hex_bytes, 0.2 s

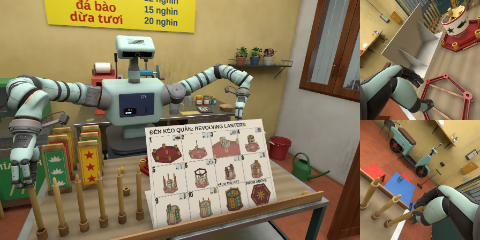R -351 321 438, 0 100 0, 19 0 -98, 6, tips 13 31 103, 18 49 105, 3 51 104. L 285 324 956, 0 100 0, 21 0 98, 40, tips 13 -13 104, 18 -66 105, 4 -66 105. Base. Camera 510, 1 33 94, 100 -3 0

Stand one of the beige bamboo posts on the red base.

8CE7137348038027B9FFF8008008008008008008008008008008008008008008007FE800800800800800800800800800800800800
